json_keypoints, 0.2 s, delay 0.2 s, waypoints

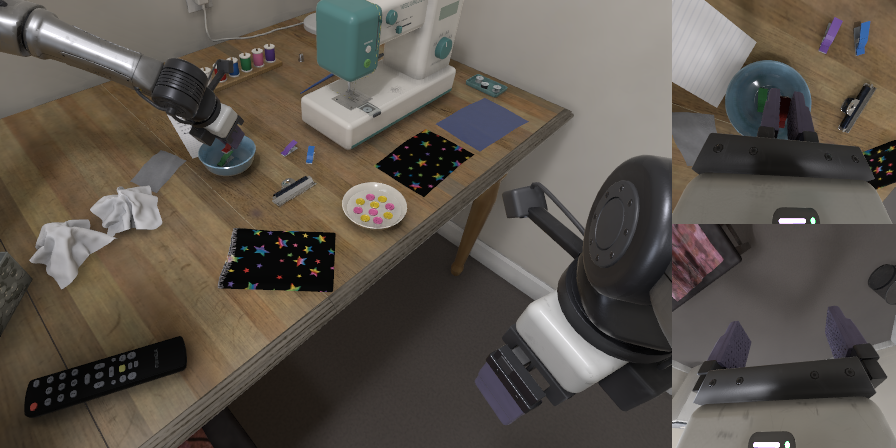R 507 -353 269, 6 3 -100, 95 -30 4, 94. L 611 317 82, 49 13 -86, 26 -97 0, 14. Base. Camera 284 -330 590, 47 48 -74, 73 -69 2
{"right": {"points": [500.2, -356.5, 388.5, 452.5, -336.0, 266.2, 561.2, -370.1, 271.2]}, "left": {"points": [551.5, 301.0, 185.1, 615.0, 300.5, 81.9, 606.3, 332.9, 81.8]}, "base": [0.0, 0.0, 0.000]}

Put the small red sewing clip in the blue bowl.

{"right": {"points": [500.2, -356.5, 388.6, 452.5, -336.0, 266.4, 561.2, -370.0, 271.4]}, "left": {"points": [551.5, 300.4, 171.4, 613.3, 306.9, 68.3, 607.9, 326.2, 68.2]}, "base": [0.0, 0.5, 0.000]}
